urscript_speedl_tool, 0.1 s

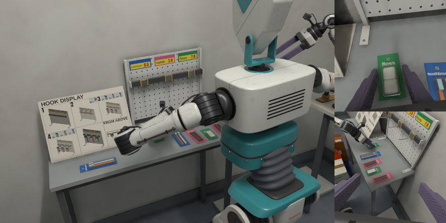R 501 408 1330, -76 63 19, 22 -4 97, 128. L -100 776 1299, -30 73 61, 90 0 44, 53. Base. Camera 804, -3 45 89, 100 6 0

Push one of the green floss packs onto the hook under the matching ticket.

speedl(in_tool([0.000, 0.000, 0.000, 0.00, 0.00, 0.00]), a=5) # right
rq_move(0) # right
speedl(in_tool([-0.003, 0.002, 0.008, 0.00, 0.00, 0.00]), a=5) # left
rq_move(150) # left
set_base([0.000, 0.000, 0.00])
